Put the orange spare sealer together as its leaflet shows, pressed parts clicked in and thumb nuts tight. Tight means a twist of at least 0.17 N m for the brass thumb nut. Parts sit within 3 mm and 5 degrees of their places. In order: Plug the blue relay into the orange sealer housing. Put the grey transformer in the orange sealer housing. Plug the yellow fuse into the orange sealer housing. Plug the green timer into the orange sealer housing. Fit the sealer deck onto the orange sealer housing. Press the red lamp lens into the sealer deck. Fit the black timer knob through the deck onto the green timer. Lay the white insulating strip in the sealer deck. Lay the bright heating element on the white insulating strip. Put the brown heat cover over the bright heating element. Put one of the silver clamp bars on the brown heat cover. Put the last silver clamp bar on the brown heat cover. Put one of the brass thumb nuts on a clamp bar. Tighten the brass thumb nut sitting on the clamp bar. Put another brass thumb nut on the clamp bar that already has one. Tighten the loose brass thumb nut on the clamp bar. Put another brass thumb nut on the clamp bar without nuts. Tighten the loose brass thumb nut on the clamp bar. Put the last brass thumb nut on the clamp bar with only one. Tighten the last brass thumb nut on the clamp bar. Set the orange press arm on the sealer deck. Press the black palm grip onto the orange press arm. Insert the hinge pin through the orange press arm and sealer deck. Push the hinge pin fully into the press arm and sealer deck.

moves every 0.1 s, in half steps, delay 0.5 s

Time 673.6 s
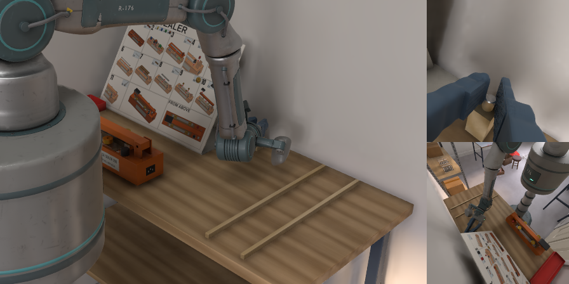C528 R537703668532524592594501467012e493597589

R497470499
R497468499
R497468499
R499468498
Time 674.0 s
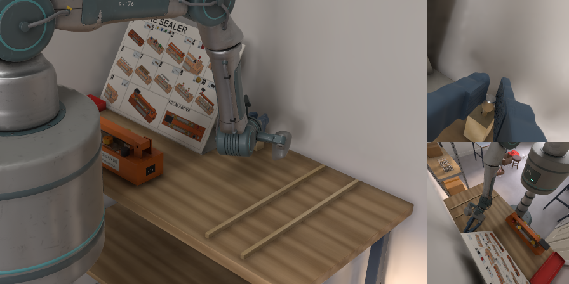C528 R537699668532524592594501467012e493593589

R499474498
R500480500
hold
hold
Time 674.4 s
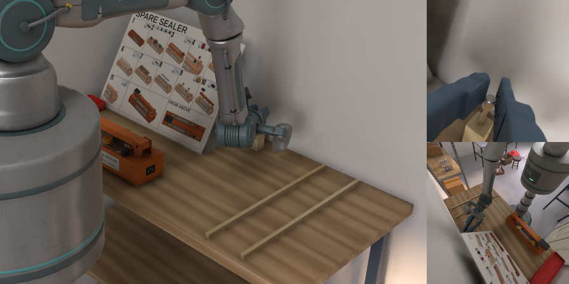C528 R537693668532524592594501467012e493587589

R497496499
hold
R497496497499500498500
R493496488495498493500
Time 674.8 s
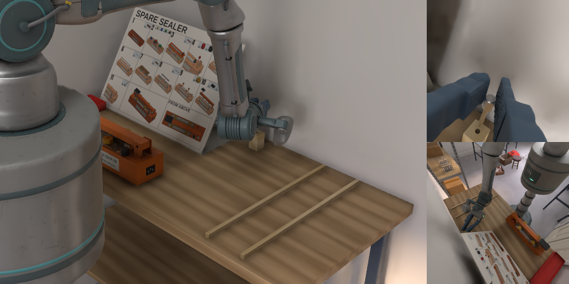C528 R538689668532524592594501467012e493584589

R486494478492496488500
R477492463486492483500
R468492455481488478500
R464490449480484476500
R462492447480484475500
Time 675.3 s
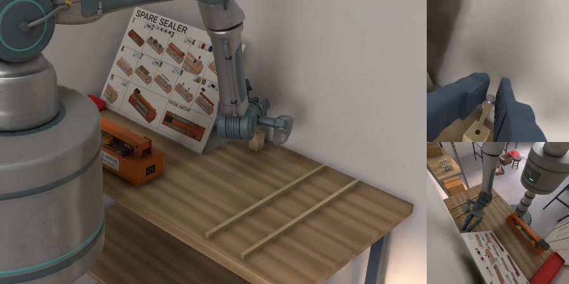C528 R537689668532524592594500467012e493583589

R460494447480484475500
R458496448480484476500
R455498450479482475500
R453498451481480476500
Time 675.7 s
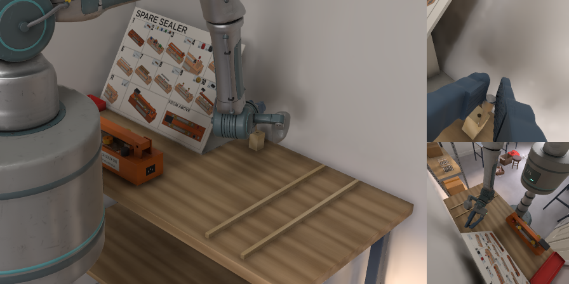C528 R533689662531529591595486472012e494578587

R454498451482480477500
R454498452483480477500
R453500453482480476500
R452500454483480477500
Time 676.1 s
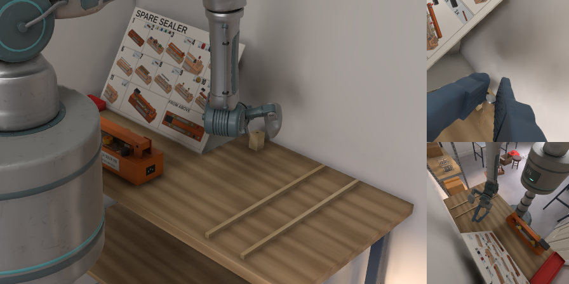C528 R524688650526538589593464488012e496568583

R450502454483478478500
R449502457484478477500
R450500458484478478500
R448500458484476479500
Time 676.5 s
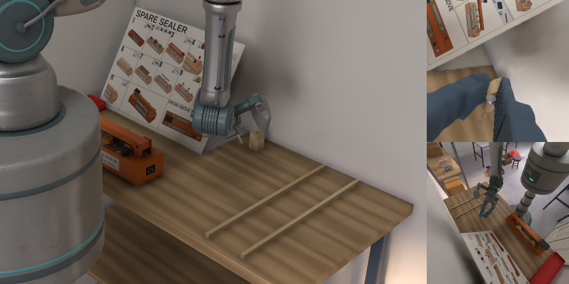C528 R516688641522545587586450504012e497564581

R449502458485476479500
R450502460484476477500
R451504465486474479500
R452504467486474480500
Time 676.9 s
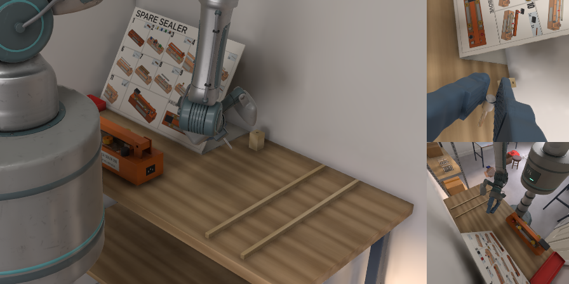C528 R506688631517552584575438523012e497560578

R451504468485474481500
R451504470486474480500
R452504470488472481500
R452504472488472482500
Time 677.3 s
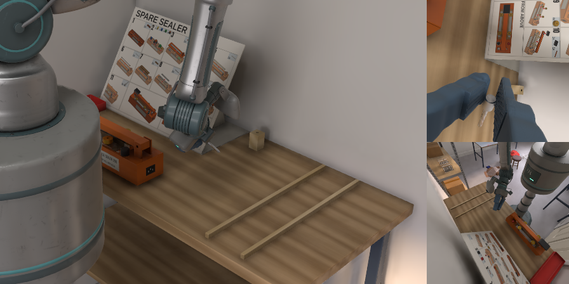C528 R495689622512560579556430544012e497556577

R453504473487472482500
R453504476488472482500
R455504478490472483500
R456504480489470483500
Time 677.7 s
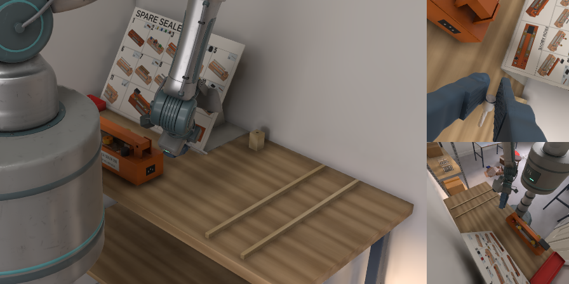C528 R485690616507566575536429560012e496555577

R459506482490470483500
R460506486492470484500
R460506486491470484500
R459504486490470484500
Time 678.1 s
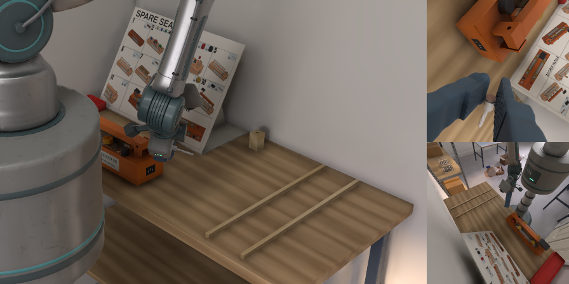C528 R476692610501572570513431571012e494554579

R461504488491468486500
R464504489492468487500
R467504492493468486500
R468504494494468486500
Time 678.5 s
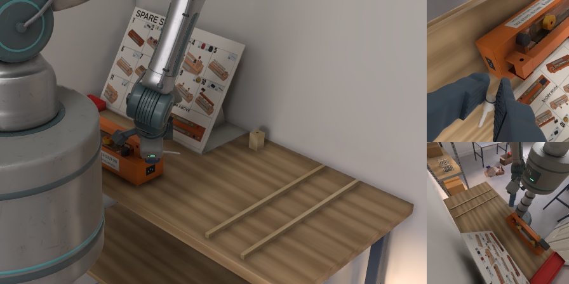C528 R467693607496576564489436576012e491553582

R468504496493468488500
R470504496494468487500
R468506498494470489500
R465508501496472491500
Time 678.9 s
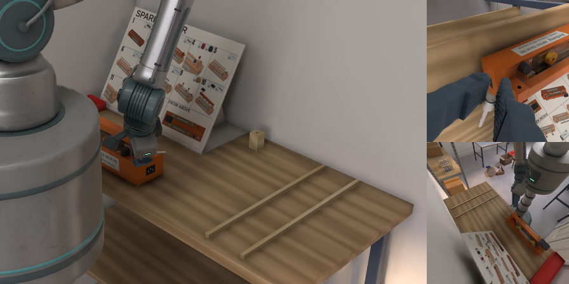C528 R460695605490581558465443574012e487552587

R460510512497484495500
R460512520
R469510521
R485504513
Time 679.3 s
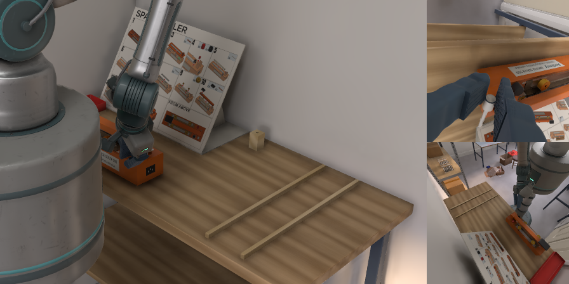C528 R454696604486585551444451566012e482551592

R496500505
hold
hold
R499498497500498500500
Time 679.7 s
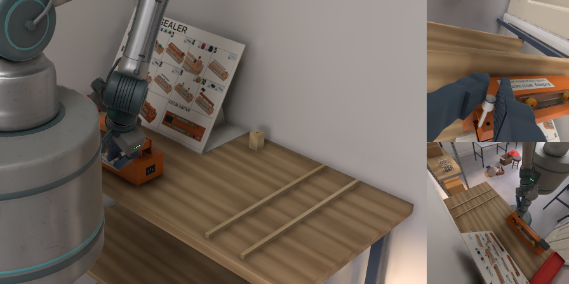C528 R447698607484586548436454561012e476553598

hold
hold
hold
hold
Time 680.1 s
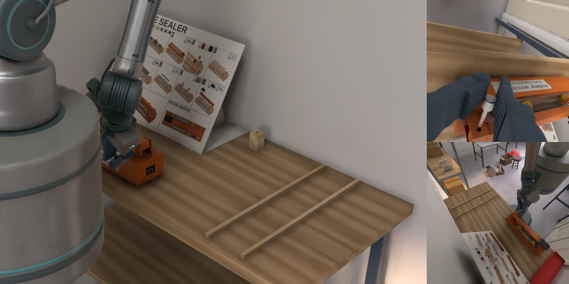C528 R445699609484586548436454561012e473554601

hold
R502498496
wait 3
R500498500501500498500
R503500503503498497500
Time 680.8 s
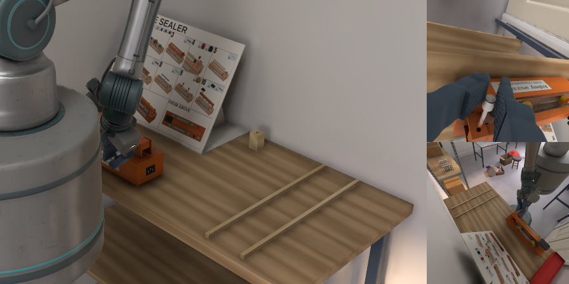C528 R445699609483586548436454561012e473553601

R504500506503496497500
R505500504503496497500
hold
hold
hold
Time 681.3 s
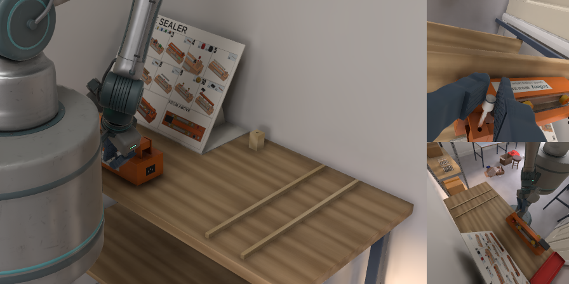C528 R445699609484586548435454561012e473554601

R500498500
R501498503
R503498503
R504498502
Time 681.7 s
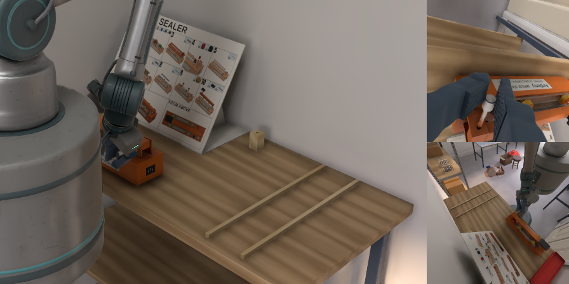C528 R446700610484585550433454558012e474554601

R504498502
R504498502
R503498503
R504496502
R504496502
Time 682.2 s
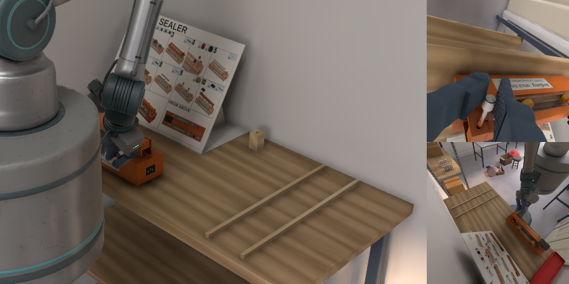C528 R447700611484585549433454558012e474554601

R504498502
R504498502
R504498502
hold
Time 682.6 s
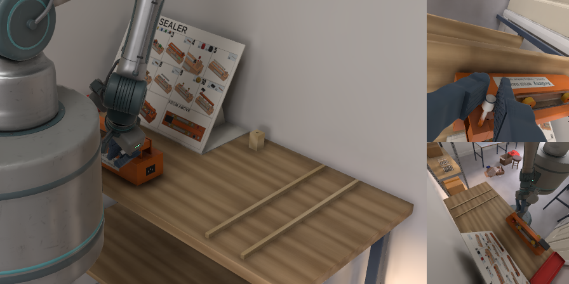C528 R447700612484585550433454558012e474554600

hold
hold
R502498501
R505498504
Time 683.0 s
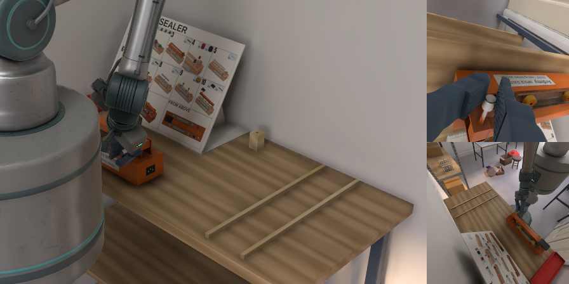C528 R448700613484585550433454558012e474553600

R506496507
R506496505
R506496505
R506498505
R505498504
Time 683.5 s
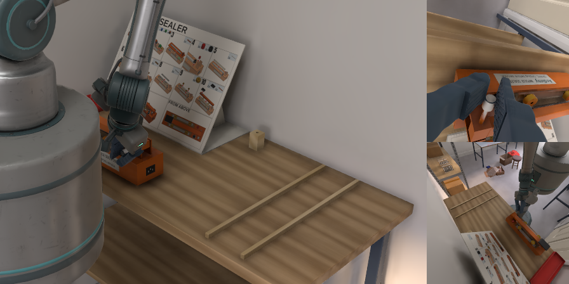C528 R449700613484585550433454558012e474553600

R505498504
R506496505
R506496505
R506498505
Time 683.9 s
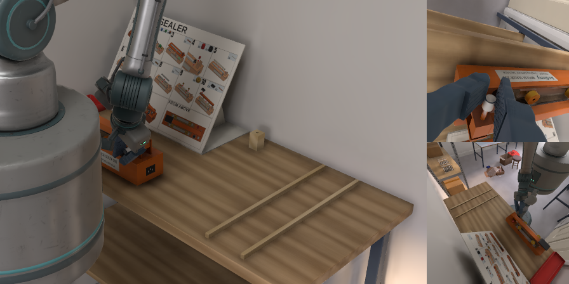C528 R450700615484585550433454558012e474552600

R506498505
R505498504
R505498503
hold
